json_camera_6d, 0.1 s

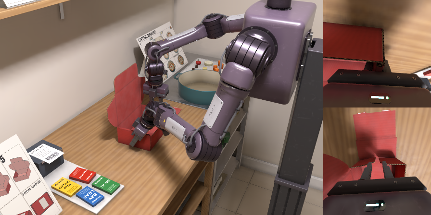R -25 -6 1651, 2 82 57, 92 21 -33, 31. L -117 147 1493, -46 66 59, -39 45 -81, 20. Base. Camera 885, 2 -87 -49
{"right": {"position": [-0.025, -0.006, 1.651], "rotation": [0.389, -0.536, 0.749, 0.921, 0.207, -0.330], "gripper": 0.031}, "left": {"position": [-0.117, 0.147, 1.493], "rotation": [0.800, 0.598, -0.054, -0.389, 0.447, -0.805], "gripper": 0.020}, "base": [0.000, 0.000, 0.000]}

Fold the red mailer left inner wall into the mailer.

{"right": {"position": [-0.024, 0.001, 1.654], "rotation": [0.389, -0.534, 0.750, 0.921, 0.202, -0.334], "gripper": 0.032}, "left": {"position": [-0.123, 0.153, 1.496], "rotation": [0.791, 0.611, -0.038, -0.383, 0.444, -0.810], "gripper": 0.020}, "base": [0.000, 0.000, 0.000]}
